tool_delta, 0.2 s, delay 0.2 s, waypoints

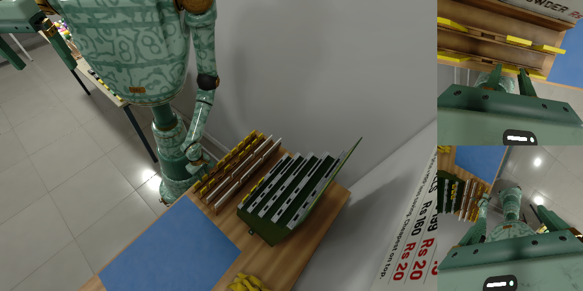R -389 244 400, 0 100 0, -100 0 3, 110. L -101 901 446, 17 97 -16, -69 0 -72, 35. Base. Camera 959, -3 82 57, 100 3 0

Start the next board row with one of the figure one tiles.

R501499500 L517497454500501500466 B500500500
